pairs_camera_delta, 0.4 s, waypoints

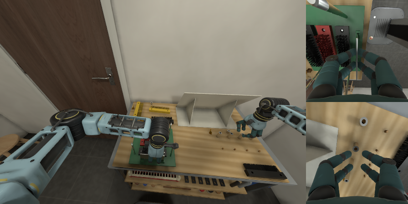R 539 179 602, 0 75 66, 20 65 -74, 22, tips 18 -19 129, 19 19 129, -19 17 129, -19 -18 129. L 6 260 498, -8 75 66, -5 66 -75, 0, tips 19 7 130, 19 -7 130, -19 -7 131, -19 7 131. Base. Head 4 41. Camera 626, 0 -75 -66

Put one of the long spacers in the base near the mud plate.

R: position x=-1 y=+23 z=+25 rotation rx=+0.1 ry=+0.0 rz=-0.1 grip=+7 thumb thumb_x=+0 thumb_y=-4 thumb_z=+2 index index_x=+0 index_y=+4 index_z=+2 middle middle_x=+0 middle_y=+6 middle_z=+2 ring ring_x=+0 ring_y=-5 ring_z=+2 | L: position x=+0 y=+0 z=+0 thumb thumb_x=+0 thumb_y=-16 thumb_z=-9 index index_x=+0 index_y=+26 index_z=-17 middle middle_x=+0 middle_y=+28 middle_z=-18 ring ring_x=+0 ring_y=-28 ring_z=-18 | base forward=+0 left=+0 turn_left=+0.0
